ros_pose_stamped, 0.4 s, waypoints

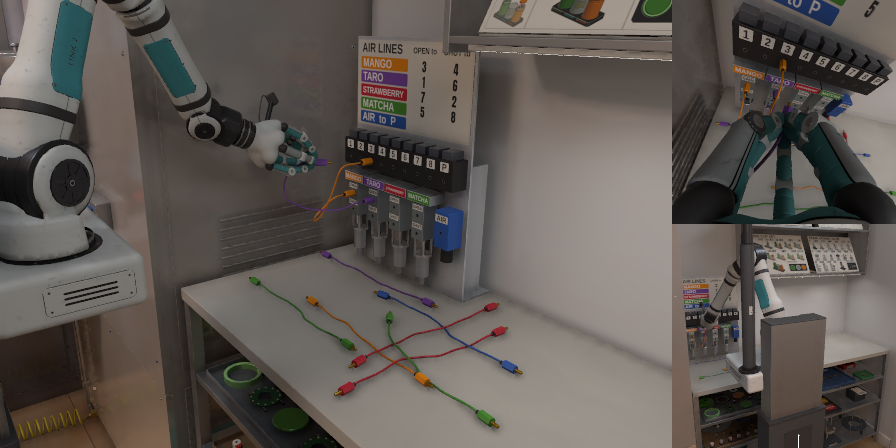R 630 168 304, 90 -13 -42, -35 -80 -49, 5, tips 0 -12 148, 10 -4 148, 4 7 146, -7 9 147, -9 -4 147. Base. Camera -84 -932 594, 55 77 -32, 81 -58 0
pose: {position: {x: 0.6296, y: 0.1685, z: 0.3043}, orientation: {x: -0.789, y: 0.297, z: -0.525, w: 0.116}}
gripper: {position: 0.0045}
thumb: {thumb_x: 0.0000, thumb_y: -0.0117, thumb_z: 0.1482}
index: {index_x: 0.0103, index_y: -0.0035, index_z: 0.1475}
middle: {middle_x: 0.0041, middle_y: 0.0066, middle_z: 0.1458}
ring: {ring_x: -0.0065, ring_y: 0.0093, ring_z: 0.1475}
little: {little_x: -0.0092, little_y: -0.0037, little_z: 0.1474}
base: {forward: 0.0000, left: 0.0000, turn_left: 0.000}

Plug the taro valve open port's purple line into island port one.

pose: {position: {x: 0.6933, y: 0.2342, z: 0.2895}, orientation: {x: -0.816, y: 0.181, z: -0.525, w: 0.162}}
gripper: {position: 0.0000}
thumb: {thumb_x: 0.0000, thumb_y: -0.0084, thumb_z: 0.1464}
index: {index_x: 0.0045, index_y: -0.0010, index_z: 0.1441}
middle: {middle_x: 0.0019, middle_y: 0.0034, middle_z: 0.1435}
ring: {ring_x: 0.0004, ring_y: -0.0011, ring_z: 0.1407}
little: {little_x: -0.0036, little_y: -0.0014, little_z: 0.1443}
